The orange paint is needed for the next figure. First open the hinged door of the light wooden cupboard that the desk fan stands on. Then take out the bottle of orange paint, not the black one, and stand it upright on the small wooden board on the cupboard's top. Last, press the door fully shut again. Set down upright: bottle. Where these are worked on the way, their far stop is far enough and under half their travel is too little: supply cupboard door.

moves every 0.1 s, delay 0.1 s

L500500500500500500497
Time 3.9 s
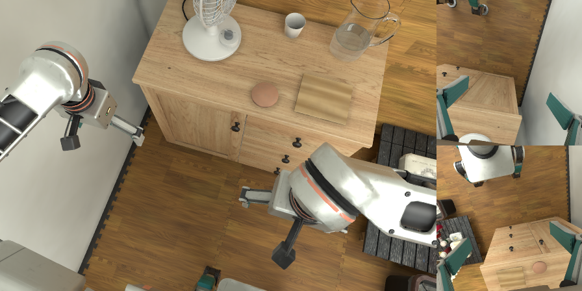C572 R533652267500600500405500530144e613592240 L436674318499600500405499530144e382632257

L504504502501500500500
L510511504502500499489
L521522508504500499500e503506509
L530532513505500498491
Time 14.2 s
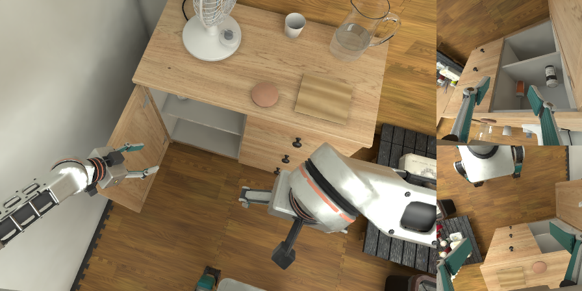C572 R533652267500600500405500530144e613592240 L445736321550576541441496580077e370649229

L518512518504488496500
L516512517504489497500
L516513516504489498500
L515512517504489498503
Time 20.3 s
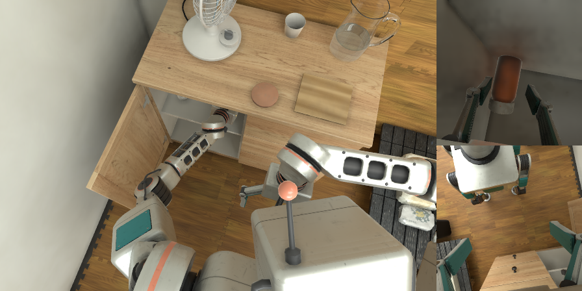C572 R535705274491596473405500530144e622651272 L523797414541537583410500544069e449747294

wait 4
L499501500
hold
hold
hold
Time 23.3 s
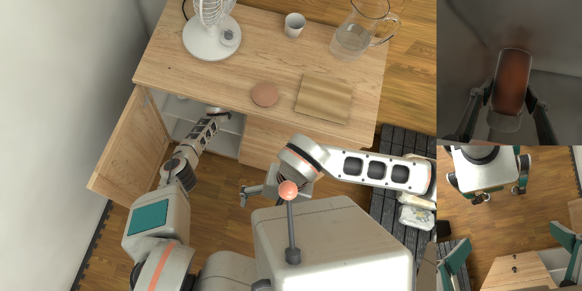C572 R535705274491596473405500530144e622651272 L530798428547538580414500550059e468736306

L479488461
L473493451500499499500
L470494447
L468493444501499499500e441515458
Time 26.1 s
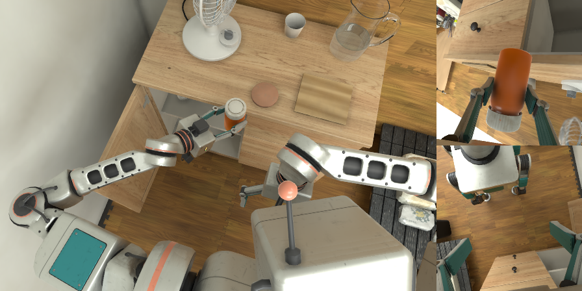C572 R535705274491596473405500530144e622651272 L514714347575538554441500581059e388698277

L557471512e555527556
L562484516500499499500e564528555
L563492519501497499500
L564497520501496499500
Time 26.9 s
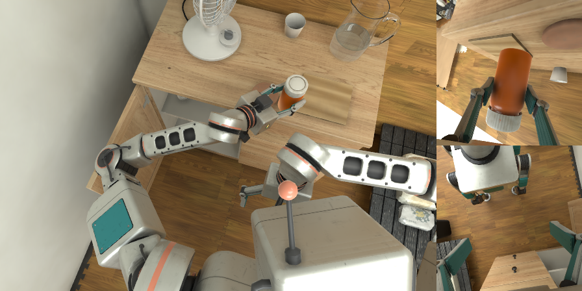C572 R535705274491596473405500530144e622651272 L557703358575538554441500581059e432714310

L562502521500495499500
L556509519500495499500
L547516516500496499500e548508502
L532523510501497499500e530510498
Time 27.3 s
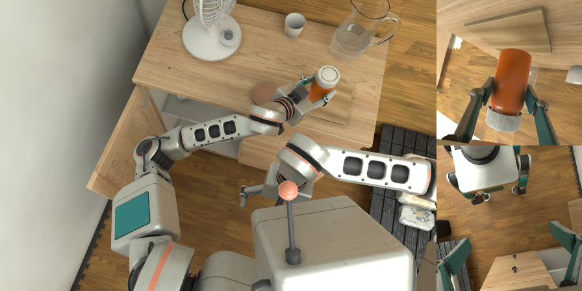C572 R535705274491596473405500530144e622651272 L579704365572538558437500578059e457716316

L516523506
L505517502
hold
L499503501
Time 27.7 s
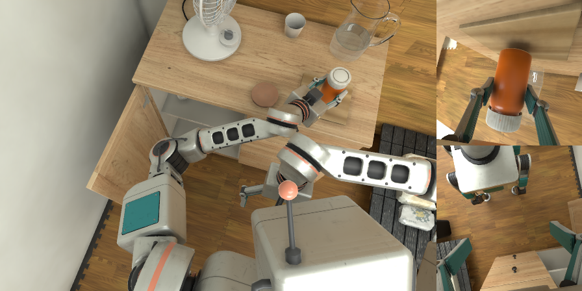C572 R535705274491596473405500530144e622651272 L588711368570537560435500576059e465720315

hold
hold
hold
L499501500
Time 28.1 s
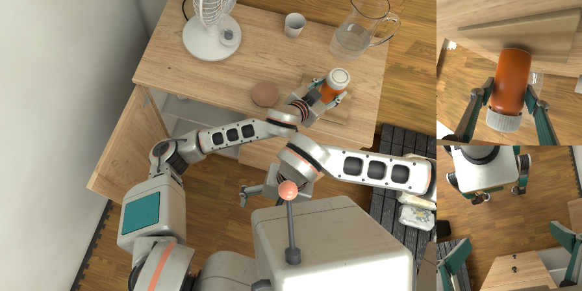C572 R535705274491596473405500530144e622651272 L588712368570537560435500576059e465720315

L499503499
L500505499
L500505499
L500505500
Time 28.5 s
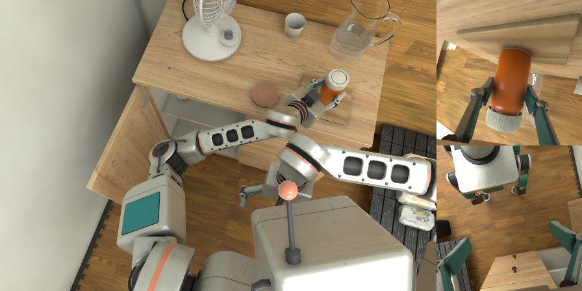C572 R535705274491596473405500530144e622651272 L587713368570537560435500576059e464721315

L500505500
L500506500
L500499500
hold
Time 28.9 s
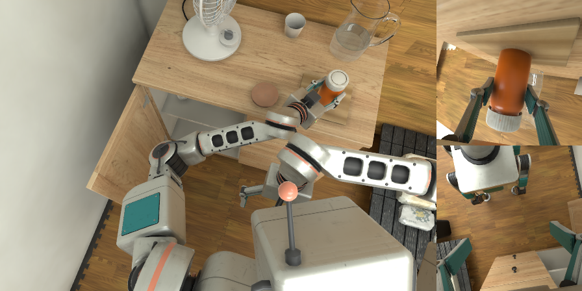C572 R535705274491596473405500530144e622651272 L588714368571536561435500576059e464722314

hold
hold
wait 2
L500500500500500500530
hold
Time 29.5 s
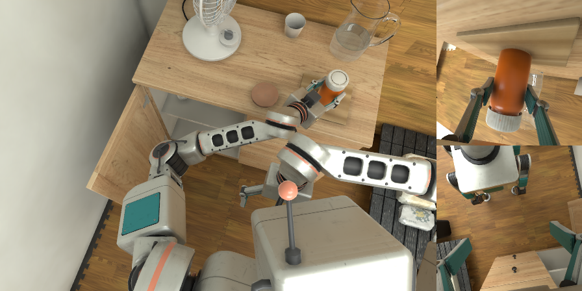C572 R535705274491596473405500530144e622651272 L588714368571537560435500576059e464722314

hold
hold
hold
hold
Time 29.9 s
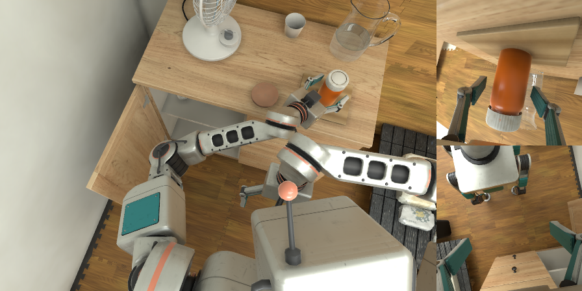C572 R535705274491596473405500530144e622651272 L588714368571537560435500576090e464722314

L497499498
L490498492
L480497483
L468495473
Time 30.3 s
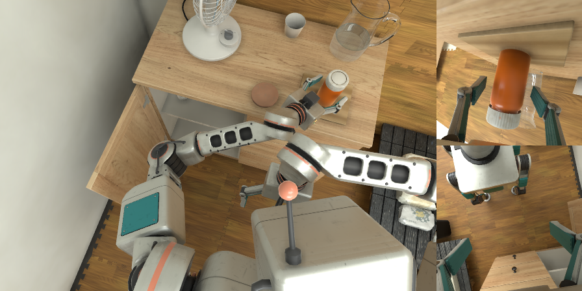C572 R535705274491596473405500530144e622651272 L585714367570537561435500576090e463722314

L458494466499500501497
L450494465498499502500e453498493
L443497469497499503491e448492492
L438500476496499505500e443486491
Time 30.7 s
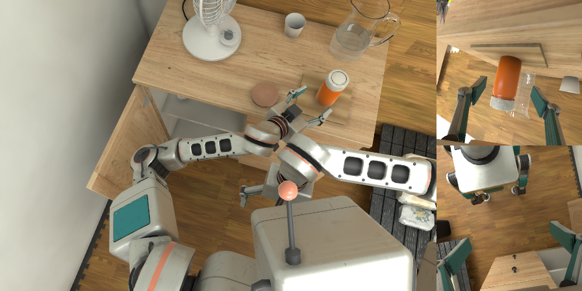C572 R535705274491596473405500530144e622651272 L570712355570538561434500575083e451724312

L435504482494499506493e441482488
L434505487493498507500e440477485
L433505489492498507493
L433506490492498508500
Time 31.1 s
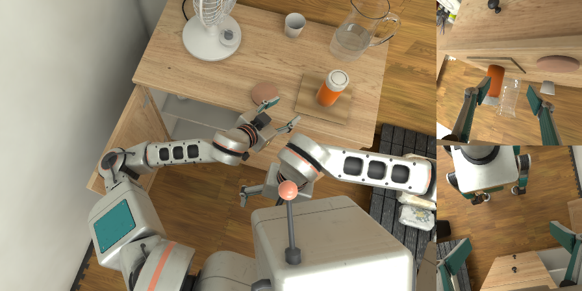C572 R535705274491596473405500530144e622651272 L547713349566547559433501574070e430718308

L433507490492498508494
L433506490492499508500
L432505489493499508493
L432505490493499508500
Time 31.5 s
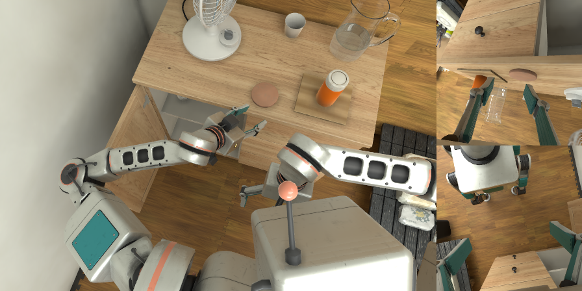C572 R535705274491596473405500530144e622651272 L523715345560558556431501573058e408708298

L432506490492499508493
L432505490492499507500
L432506490492499507494
L432505490493499507500
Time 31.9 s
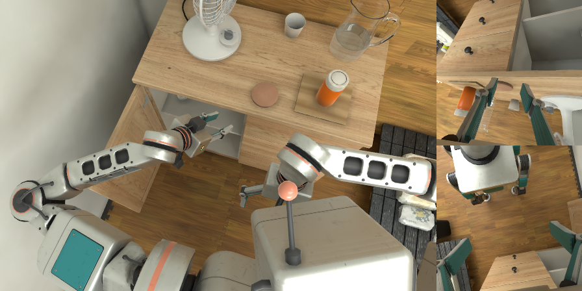C572 R535705274491596473405500530144e622651272 L499717341553567551430501572044e389693280

L433505490493499508493
L433505490493499508500e482453442
L433505490493499508493
L432505490493499507500
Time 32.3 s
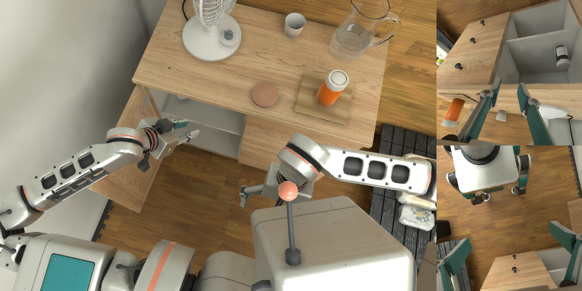C572 R535705274491596473405500530144e622651272 L475719337546576546429500571032e379674258

L432505490492500507493
L433505489492500507500
L433506490493500508493e501483467
L433506489493500508500e502488473
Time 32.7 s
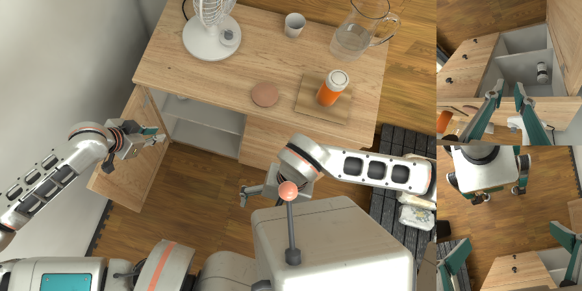C572 R535705274491596473405500530144e622651272 L451721334539583539429501570018e377662241

L432506489493500508494
L432506489492501508500
L433506490492501508497
L434507490493500508500
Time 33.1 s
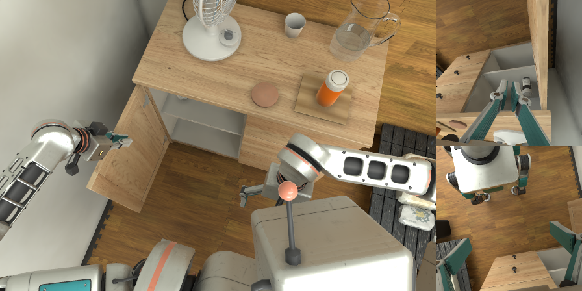C572 R535705274491596473405500530144e622651272 L426723330532590531430501571005e378658231

L437513491494500507495e501498494
L445523494495500506500e499504500
L456534498496500505500e497509505
L469543501
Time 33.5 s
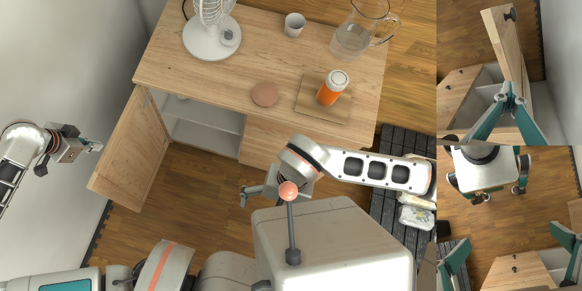C572 R535705274491596473405500530144e622651272 L405729327525594524430501571000e378657228

L484542501
L502532498
L517519494501499500500
L529508490501498499500
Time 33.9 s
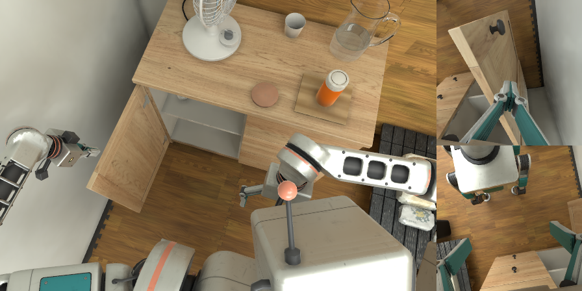C572 R535705274491596473405500530144e622651272 L400742327524594523430500571000e377660231

L538502488502497498500e502495490
L549501487503496497500e502495489
L557501488504496496500e501496491
L563501491505495495500e501497499
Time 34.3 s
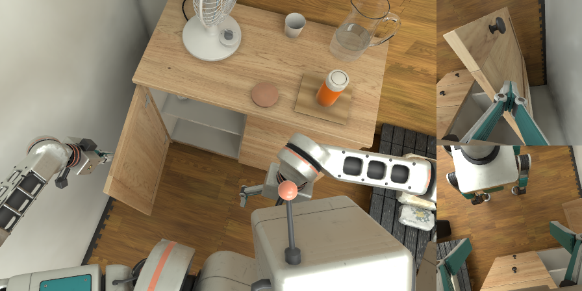C572 R535705274491596473405500530144e622651272 L415744323525593527427500568000e378658228

L566501496505495494500e500498509
L567501502505495494500e498504519
L567501507506495494500e497513528
L567501513506495495500
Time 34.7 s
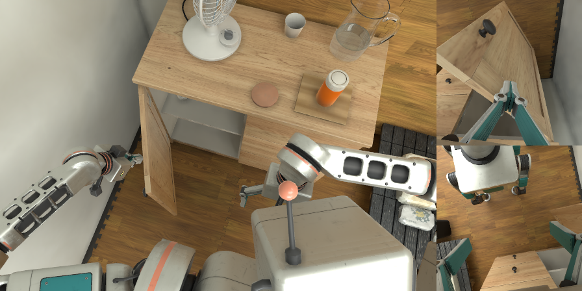C572 R535705274491596473405500530144e622651272 L438744322528590535422500563000e378658230

L566502519506495495500
L564502525506495495500
L560501530506495494500
L555501535506494495500
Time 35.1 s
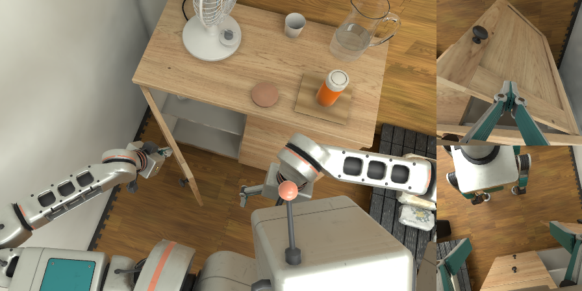C572 R535705274491596473405500530144e622651272 L461745329530585543419499558000e377667247

L550501538506494495500
L545502540506495496500
L539501540506496497500
L533501539505496497500e525536541
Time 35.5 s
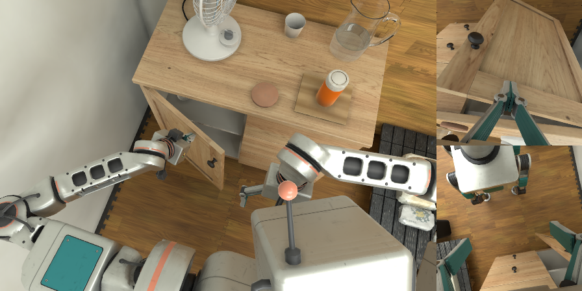C572 R535705274491596473405500530144e622651272 L479745343532580550415500553000e382686268

L527501538505496497500e524528534
L522501535505496497500e521522527
L518501532504497498500e520519523
L515501528504497498500e518515519
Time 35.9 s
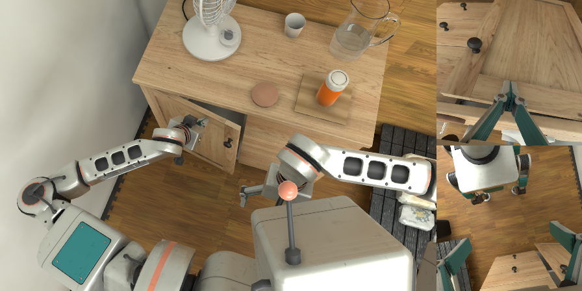C572 R535705274491596473405500530144e622651272 L489745356532576556413500549000e391697282

L512501525
L509501521503498499500
L506501517
L504500509
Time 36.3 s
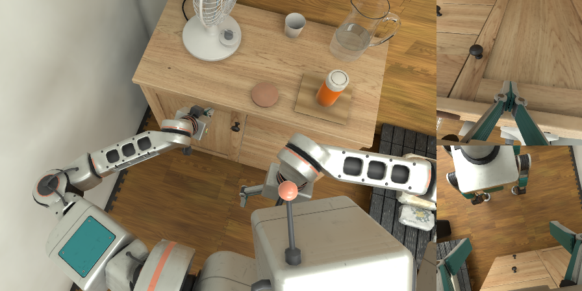C572 R535705274491596473405500530144e622651272 L493746365532574559411500547000e397702288

hold
hold
L495493491501500500530
L489486479501500500540
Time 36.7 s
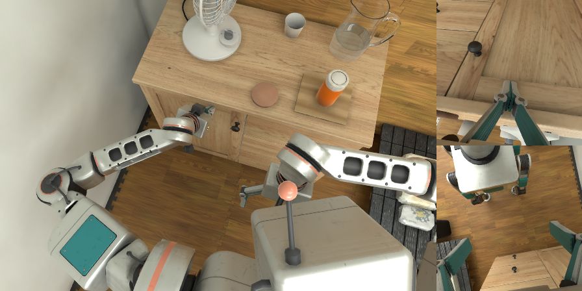C572 R535705274491596473405500530144e622651272 L494746366531574560411500546000e398703289

L482479466500500500540
L479476460500500500540
L481478463499500500540
L484482470499500500540
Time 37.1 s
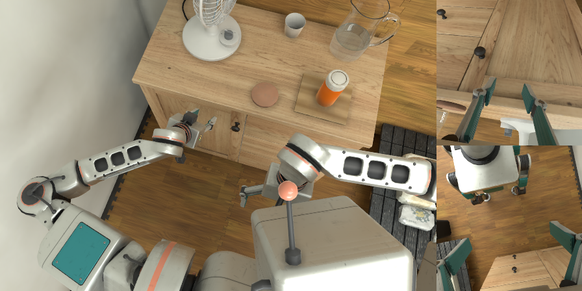C572 R535705274491596473405500530144e622651272 L487738355531573561411499546065e391697282

L491489482499500500525
hold
hold
hold
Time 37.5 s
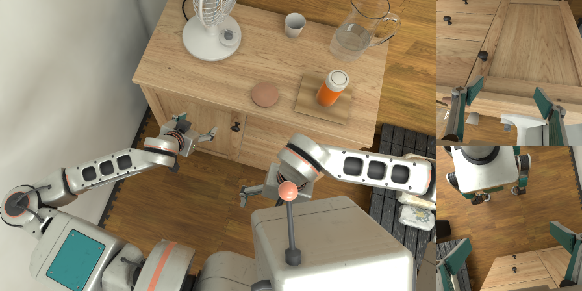C572 R535705274491596473405500530144e622651272 L484735349531573560411500546101e386691276

L500499500
hold
hold
hold
hold
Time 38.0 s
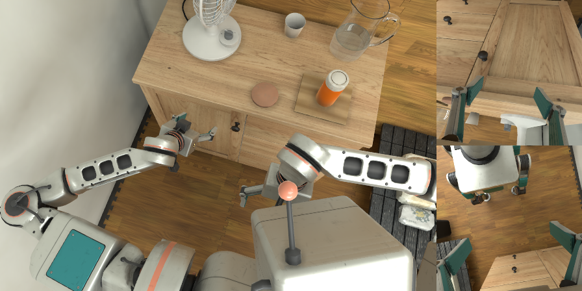C572 R535705274491596473405500530144e622651272 L484734349531573560411500546101e386691276

hold
hold
hold
hold
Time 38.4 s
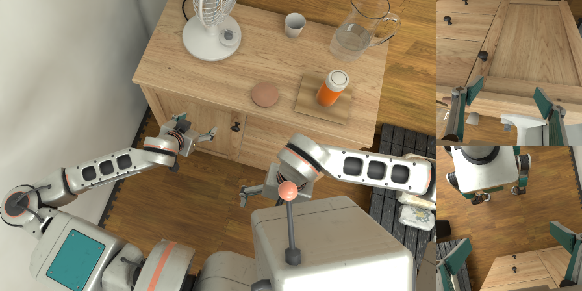C572 R535705274491596473405500530144e622651272 L484734349531573560411500546101e386691276

hold
hold
hold
hold
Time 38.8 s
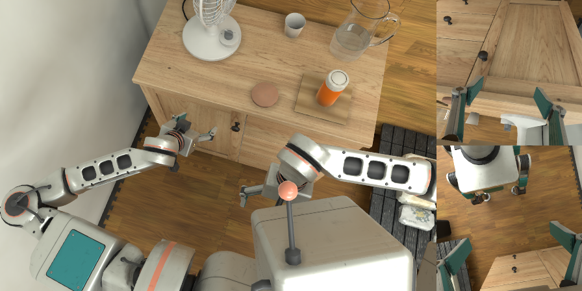C572 R535705274491596473405500530144e622651272 L484734349531573560411500546101e386691276

done
